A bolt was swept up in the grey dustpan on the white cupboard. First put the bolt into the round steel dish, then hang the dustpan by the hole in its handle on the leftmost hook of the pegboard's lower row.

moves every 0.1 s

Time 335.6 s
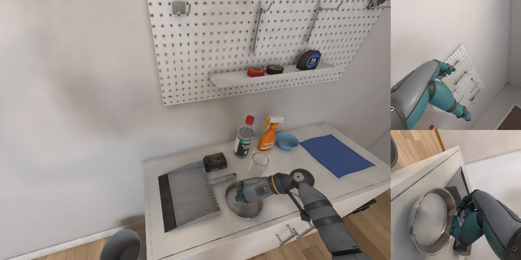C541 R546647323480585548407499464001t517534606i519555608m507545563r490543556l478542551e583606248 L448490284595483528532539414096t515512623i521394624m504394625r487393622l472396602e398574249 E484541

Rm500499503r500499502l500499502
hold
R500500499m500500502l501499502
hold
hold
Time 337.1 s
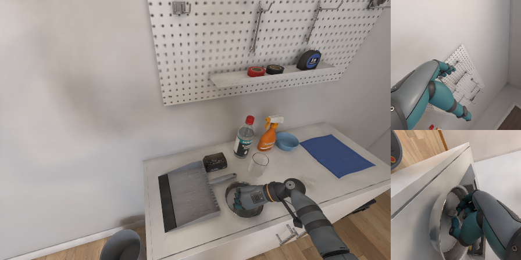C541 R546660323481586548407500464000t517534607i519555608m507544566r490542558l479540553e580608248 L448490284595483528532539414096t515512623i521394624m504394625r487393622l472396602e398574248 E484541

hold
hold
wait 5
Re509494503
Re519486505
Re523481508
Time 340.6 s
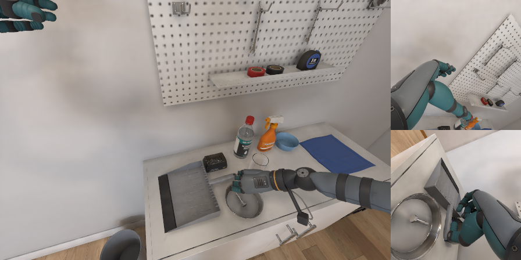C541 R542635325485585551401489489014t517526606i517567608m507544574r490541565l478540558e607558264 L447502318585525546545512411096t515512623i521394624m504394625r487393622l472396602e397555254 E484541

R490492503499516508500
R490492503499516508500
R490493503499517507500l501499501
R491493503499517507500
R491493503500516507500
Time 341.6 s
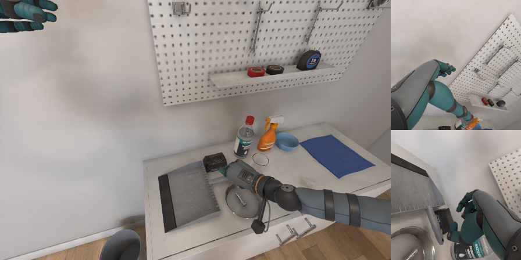C541 R531629331495584554421464550014t517526606i517567608m507544574r490540566l479539559e605567263 L447502318585525547545512412096t515512623i521394624m504394625r487393622l472396602e397555254 E484541

R490500504499516507500
R491501503499516507500
R490501504500517507500
R490503504500517507500
R490505504499516506500
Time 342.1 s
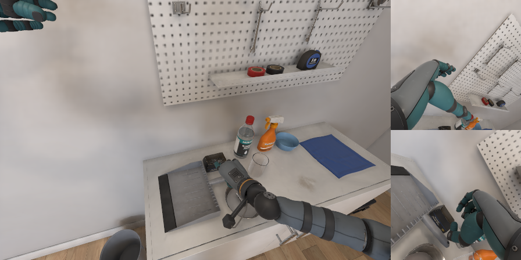C541 R526629333501585552446456572014t517526606i517567608m507544574r490540566l479539559e598586261 L447502318585525547545512412096t515512623i521394624m504394625r487393622l472396602e397554254 E484541

R490506504499516506500
R491505504499516507500
R492505503499515506500
R494504502500511504500
R496502501500506503500
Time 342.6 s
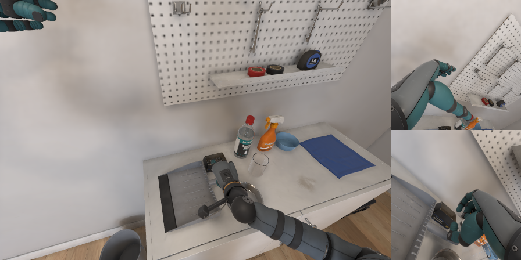C541 R522632336506587550473453584014t517526606i517567608m507544574r490540566l479539559e586601259 L447502318585525547545512412096t515512623i521394624m504394625r487393622l472396602e397554254 E484541

R498500500500503502500
R500500500
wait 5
L501499498
hold
hold
hold
Rt500498503i500503505m500499503r500500501
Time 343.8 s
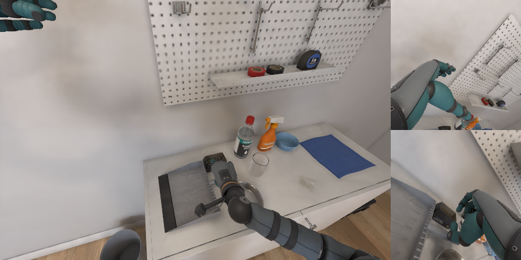C541 R521633336505587550476453585014t517526606i517567608m507544574r490540566l479539559e584603259 L447501318585525547545512412096t515512623i521394624m504394625r487393622l472396602e397554254 E484541

Rt501490512i499513514m499502518r500499509l500500502
Rt502477517i500527517m498516538r498507535l501498520
Rt499471514i502530511m497548546r496537553l498517543
Rt499472506i505524503m499559533r496562545l493552544
Rt498482500m500546513r497555523l491560525
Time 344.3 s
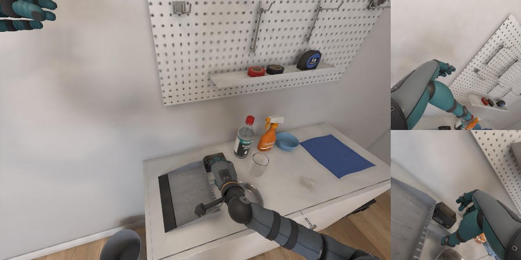C541 R521633336505587550476453585090t517493624i520603625m504593626r486583623l475569609e584603259 L447501318585525547545512412096t515512623i521394624m504394625r487393622l472396602e397554254 E484541

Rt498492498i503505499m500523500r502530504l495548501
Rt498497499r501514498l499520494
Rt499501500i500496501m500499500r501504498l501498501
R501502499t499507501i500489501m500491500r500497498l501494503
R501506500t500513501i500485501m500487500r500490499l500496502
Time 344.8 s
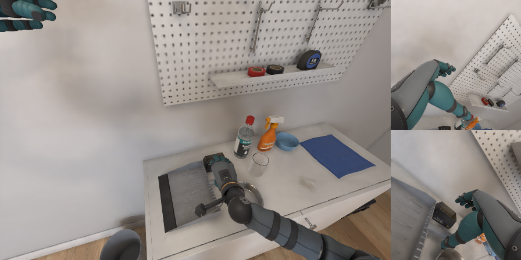C541 R521633336506587550476453585091t515493624i521598626m504600625r487600622l472595607e584603258 L447501318585525547545512412096t515512623i521394624m504394625r487393622l472396602e397554254 E484541

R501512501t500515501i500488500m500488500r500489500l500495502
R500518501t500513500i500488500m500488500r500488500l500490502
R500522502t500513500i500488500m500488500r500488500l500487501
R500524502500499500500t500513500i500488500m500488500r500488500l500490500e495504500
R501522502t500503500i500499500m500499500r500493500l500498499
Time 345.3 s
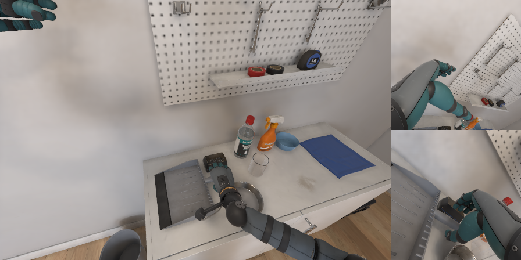C541 R521643338505587549476453585055t515511624i521580625m504583625r487583622l473580610e582605257 L447501318585525547545512412096t515512623i521394624m504394625r487393622l472396602e397554254 E484541

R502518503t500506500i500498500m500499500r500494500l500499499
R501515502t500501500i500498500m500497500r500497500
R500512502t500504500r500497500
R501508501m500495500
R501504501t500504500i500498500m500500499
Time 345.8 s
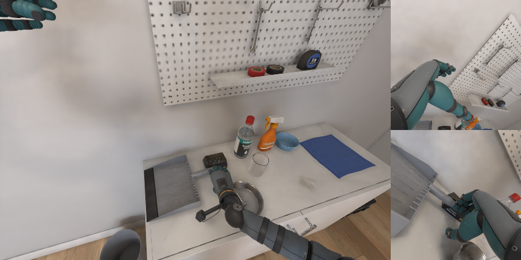C541 R522651339505587550475453585046t515517624i521577625m504578625r487577622l473579609e580607256 L447501318585525547545512412096t515512623i521394624m504394625r487393622l472396602e397554254 E484541

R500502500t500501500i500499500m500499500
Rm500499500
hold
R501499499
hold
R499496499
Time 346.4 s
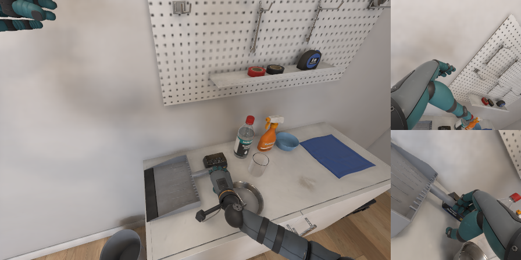C541 R521651339505587550475453585044t515517624i521576626m504577625r487577622l473579609e579607256 L447501318585525547545512412096t515512623i521394624m504394625r487393622l472396602e397554254 E484541

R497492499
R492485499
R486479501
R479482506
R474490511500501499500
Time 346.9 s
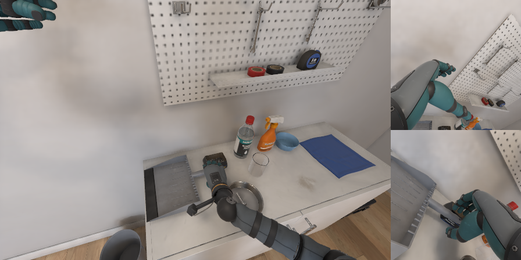C541 R514644342505587550475453585044t515517624i521576626m504577625r487577622l473579609e576608260 L447501318585525547545512412096t515512623i521394624m504394625r487393622l472396602e397554254 E484541

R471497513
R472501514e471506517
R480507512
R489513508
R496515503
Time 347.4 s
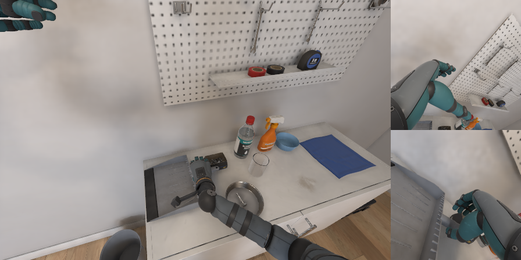C541 R503647348507587549476453585044t515517624i521576626m504577625r487577622l473579609e563612266 L447501318585525547545512412096t515512623i521394624m504394625r487393622l472396602e397554254 E484541

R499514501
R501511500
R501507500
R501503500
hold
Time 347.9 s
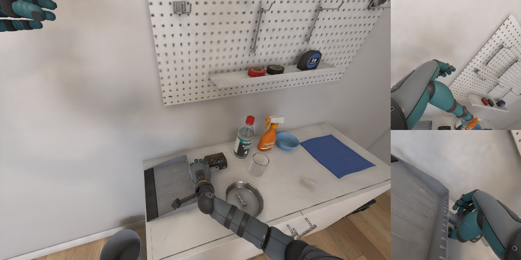C541 R502652349506587549476453585044t515517624i521576626m504577625r487577622l473579609e561612265 L447501318585525547545512412096t515512623i521394624m504394625r487393622l472396602e397554254 E484541

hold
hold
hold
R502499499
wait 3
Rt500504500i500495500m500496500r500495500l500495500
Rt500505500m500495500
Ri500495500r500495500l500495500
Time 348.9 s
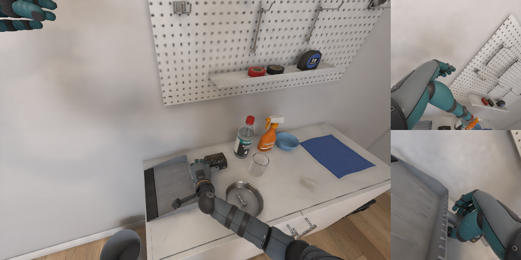C541 R503652349506587549476453585038t515520625i521572626m504574625r487573622l473575609e561612265 L447501318585525547545512412096t515512623i521394624m504394625r487393622l472396602e397554254 E484541

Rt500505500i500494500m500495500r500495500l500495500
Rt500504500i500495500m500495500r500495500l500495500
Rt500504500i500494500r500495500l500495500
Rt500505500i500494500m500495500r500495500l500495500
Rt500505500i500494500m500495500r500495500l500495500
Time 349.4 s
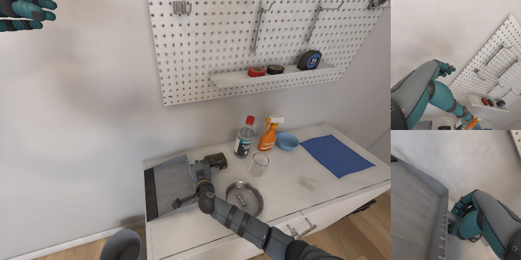C541 R503652349506587549476453585026t515525625i521564626m504567625r487567622l473568609e561612265 L447501318585525547545512412096t515512623i521394624m504394625r487393622l472396602e397554254 E484541

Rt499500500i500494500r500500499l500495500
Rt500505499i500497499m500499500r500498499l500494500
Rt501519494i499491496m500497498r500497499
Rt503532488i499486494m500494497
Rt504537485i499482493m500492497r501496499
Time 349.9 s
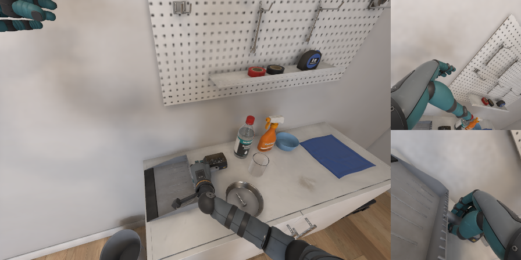C541 R503652349506587549476453585021t515528624i521562625m504565625r487566622l473561609e561612265 L447501318585525547545512412096t515512623i521394624m504394625r487393622l472396602e397554254 E484541

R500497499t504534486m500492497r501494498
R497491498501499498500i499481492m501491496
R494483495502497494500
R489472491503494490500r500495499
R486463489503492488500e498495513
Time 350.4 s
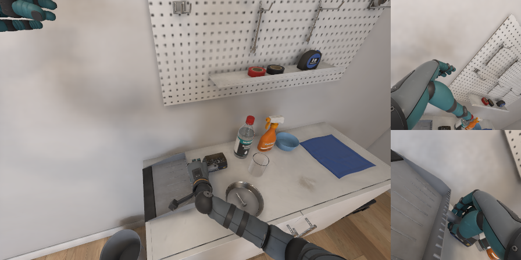C541 R501647347511586551469454584019t516529624i520562625m505564624r488565621l473560609e561612267 L447501318585525547545512412096t515512623i521394624m504394625r487393622l472396602e397554254 E484541

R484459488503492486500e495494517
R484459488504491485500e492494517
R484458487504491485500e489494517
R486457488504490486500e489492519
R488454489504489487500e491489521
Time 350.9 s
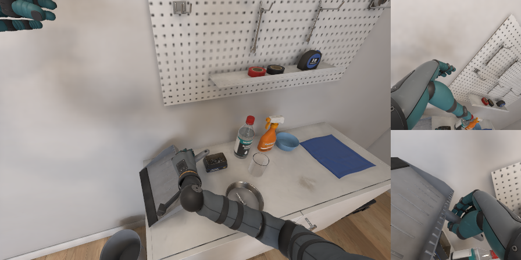C541 R492624341524577559445461574018t517530624i520563625m505563624r487563621l473560609e557608276 L447501318585525547545512412096t515512623i521394624m504394625r487393622l472396602e397554254 E484541

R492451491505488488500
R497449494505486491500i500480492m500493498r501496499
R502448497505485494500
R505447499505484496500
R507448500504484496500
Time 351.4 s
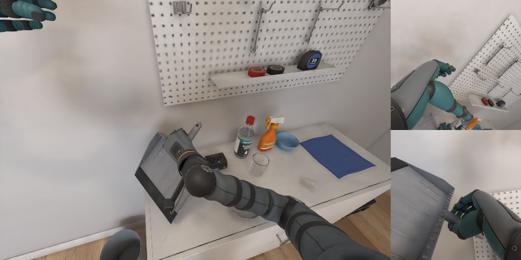C541 R490594339519566573419468550017t516530624i521562625m505563624r488563621l473560609e559599287 L447502317585525547545512412096t515512623i521394624m504394625r487393622l472396602e397554254 E484541

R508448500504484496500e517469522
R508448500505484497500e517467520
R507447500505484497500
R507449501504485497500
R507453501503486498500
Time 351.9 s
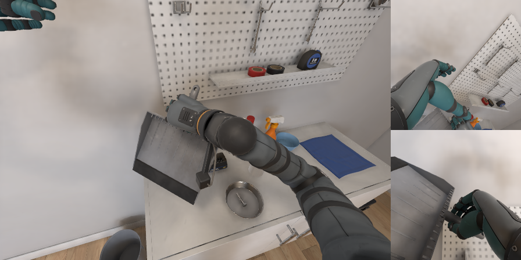C541 R492568340502559581407472523017t516530624i521562625m505563624r488563621l473560609e568581298 L447501317585525547545512412096t515512623i521394624m504394625r487393622l472396602e397554254 E484541

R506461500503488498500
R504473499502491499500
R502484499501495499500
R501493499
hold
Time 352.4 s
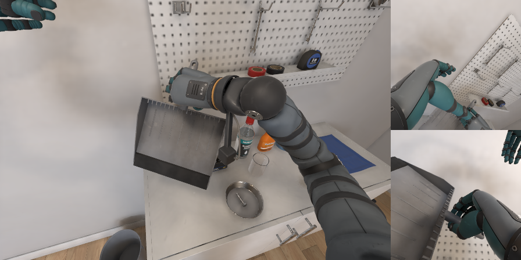C541 R494552340491555583403475506017t516530624i521562625m505563624r488563621l473560609e570573300 L447501317585525547545512412096t515512623i521394624m504394625r487393622l472396602e397554254 E484541

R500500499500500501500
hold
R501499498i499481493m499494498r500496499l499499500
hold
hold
